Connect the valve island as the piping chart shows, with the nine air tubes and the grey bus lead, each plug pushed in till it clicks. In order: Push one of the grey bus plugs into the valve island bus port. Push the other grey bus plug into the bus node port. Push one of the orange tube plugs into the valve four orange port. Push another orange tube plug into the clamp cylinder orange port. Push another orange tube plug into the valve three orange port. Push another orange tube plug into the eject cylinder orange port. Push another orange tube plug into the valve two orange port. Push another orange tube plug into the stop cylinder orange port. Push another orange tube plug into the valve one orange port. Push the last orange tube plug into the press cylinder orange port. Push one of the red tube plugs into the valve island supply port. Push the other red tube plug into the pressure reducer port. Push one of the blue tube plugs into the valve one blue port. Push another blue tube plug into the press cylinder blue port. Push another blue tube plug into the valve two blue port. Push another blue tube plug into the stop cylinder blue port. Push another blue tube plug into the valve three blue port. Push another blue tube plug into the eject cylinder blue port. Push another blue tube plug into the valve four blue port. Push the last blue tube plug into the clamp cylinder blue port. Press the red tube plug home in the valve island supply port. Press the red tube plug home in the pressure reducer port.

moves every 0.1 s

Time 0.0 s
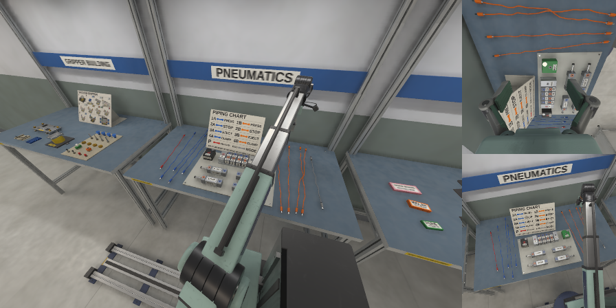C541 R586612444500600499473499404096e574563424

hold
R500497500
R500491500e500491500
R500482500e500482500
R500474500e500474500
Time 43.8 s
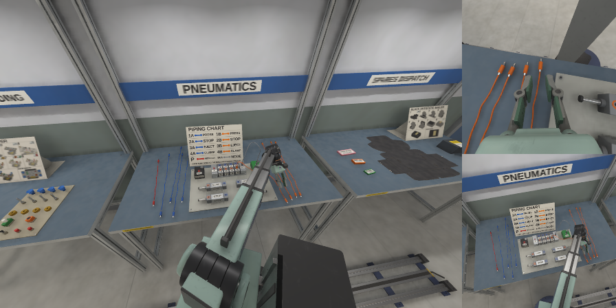C541 R581693404526568432407499464024e556651420

R500500500
hold
R501505495499501499500
R503513487498503498500
R506521478496505498500
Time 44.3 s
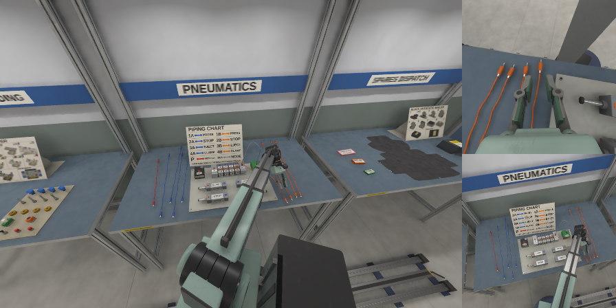C541 R582695402526567431406499465024e556652419

R508526473495507498500
R509527473495507499500
R508527476495506499500
R506523481496505499500
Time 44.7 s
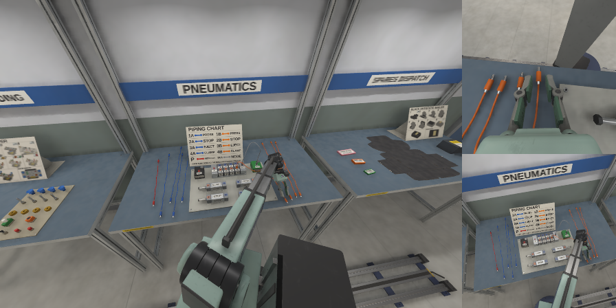C541 R585704393521563425404499472024e560663414

R504518487497503499500
R502512493
hold
hold
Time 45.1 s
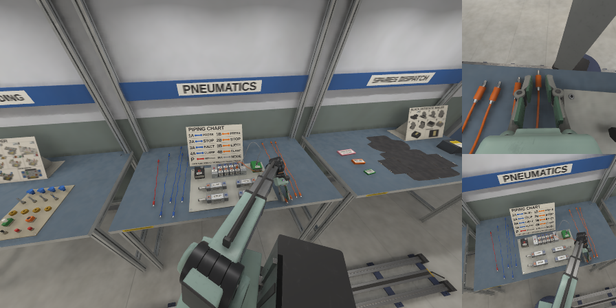C541 R586708390520560423403500475025e562668413

hold
R500504498500500500490
R501504498500500500490
R501504498500500500490
R501504498500500500490
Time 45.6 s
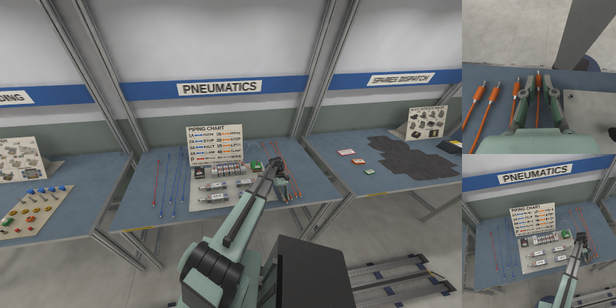C541 R586708390520560422403500475015e562668413

R501504499500500500485
hold
hold
hold
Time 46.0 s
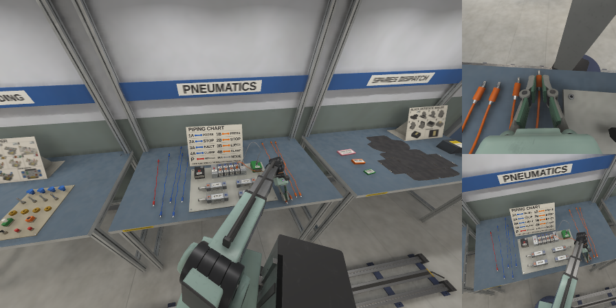C541 R586708390519560422403500475010e562668413

R501498500502499501500
R501488502505499501500
R495473503510500502500
R483458503516503504500
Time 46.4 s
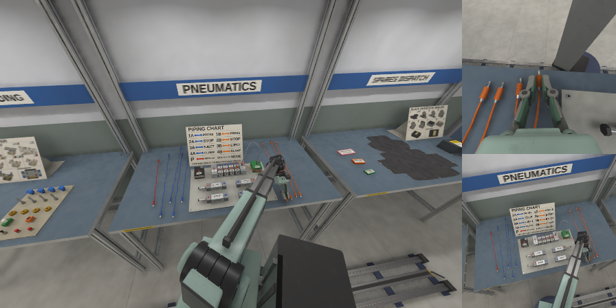C541 R585703390519566427403500475010e562663411

R468449502522507505500
R454445501525510505500
R443446500525514505500
R436450501524516504500
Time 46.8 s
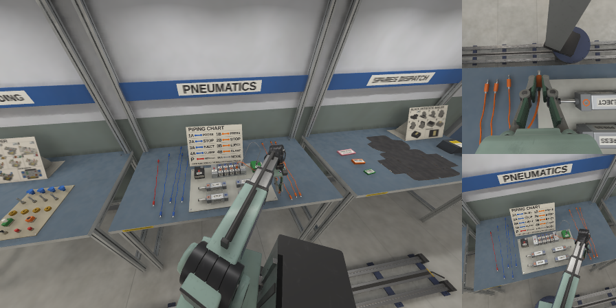C541 R569684391507585447401500487010e554638401

R432457503523518503500
R428464507522520501500
R425472510522521500500
R422480513522521499500
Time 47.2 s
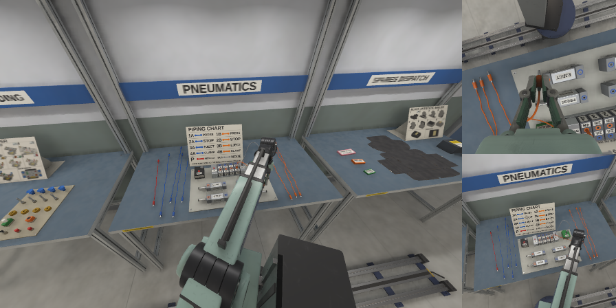C541 R544672393497596471401500510010e538620388

R420486515522521497500
R420491516522521496500
R421494518522522495500
R422496519521522494500
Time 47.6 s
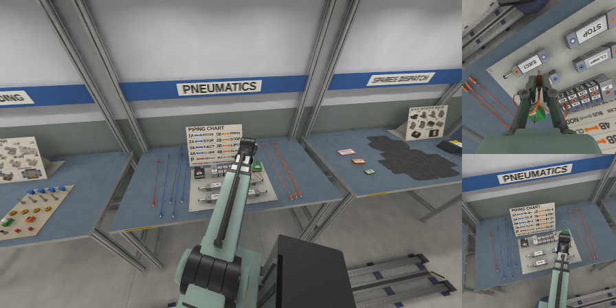C541 R520669398499600494405501531010e514615378

R422499520521521492500
R421501520521521491500
R422505518521520489500
R423508515521520488500
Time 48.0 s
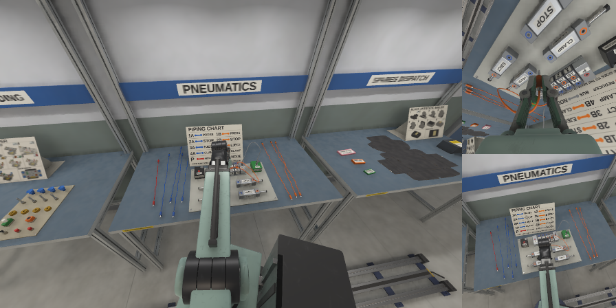C541 R490669405514597520418500557010e487616371

R426514511520519486500
R429521508520518484500
R437529504519515483500
R449537502516512485500
